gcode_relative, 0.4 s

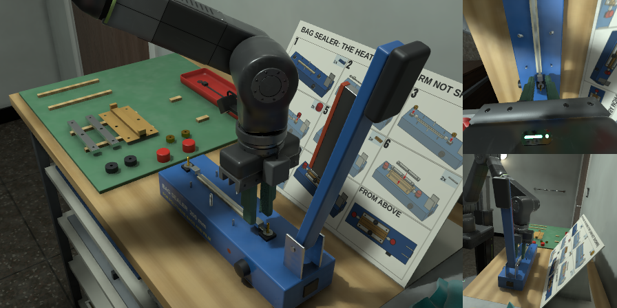R 356 540 88, 1 0 -100, -9 100 0, 22. Base. Camera 816 198 571, -70 45 -55, 53 85 1

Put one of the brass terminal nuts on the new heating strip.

G91 G1 X-10.5 Y2.1 Z23.9 A-0.5 B0.4 C8.5 S28.8
